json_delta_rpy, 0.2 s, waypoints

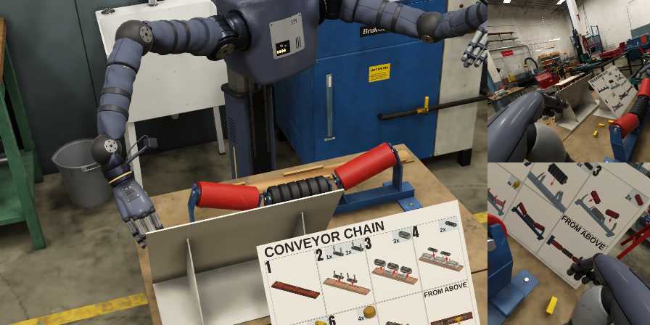R 444 -684 98, 2 18 -98, 99 -15 -1, 82, tips 15 -2 124, 21 95 126, 4 96 125, -13 96 122, -27 97 106. L 655 160 336, -9 -62 -78, -50 71 -50, 96, tips 15 12 123, 21 -106 124, 4 -106 125, -13 -107 122, -28 -104 102. Camera 1650 -1204 1079, -71 47 -53, 58 81 -7

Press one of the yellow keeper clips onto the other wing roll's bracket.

{"right": {"position": {"x": 3.2, "y": -0.8, "z": -3.5}, "rotation": {"roll": -0.2, "pitch": -0.3, "yaw": 0.0}, "thumb": {"thumb_x": -0.1, "thumb_y": -0.5, "thumb_z": 0.0}, "index": {"index_x": 0.0, "index_y": 0.3, "index_z": -0.9}, "middle": {"middle_x": 0.0, "middle_y": 0.3, "middle_z": -0.7}, "ring": {"ring_x": 0.0, "ring_y": -0.2, "ring_z": 0.0}, "little": {"little_x": 0.0, "little_y": 0.1, "little_z": 0.0}}, "left": {"position": {"x": -0.2, "y": 0.8, "z": 0.0}, "rotation": {"roll": 0.0, "pitch": -0.1, "yaw": 0.2}}}
